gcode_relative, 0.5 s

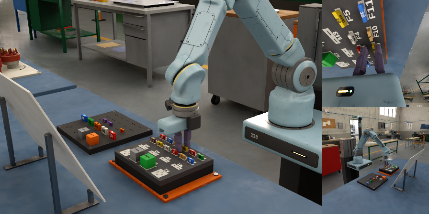R 566 36 63, 0 0 -100, -100 -1 0, 18. Base. Camera 1204 792 537, -56 -75 -35, -80 60 -2

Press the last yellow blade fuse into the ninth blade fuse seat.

G91 G1 X1.1 Y-12.4 Z17.7
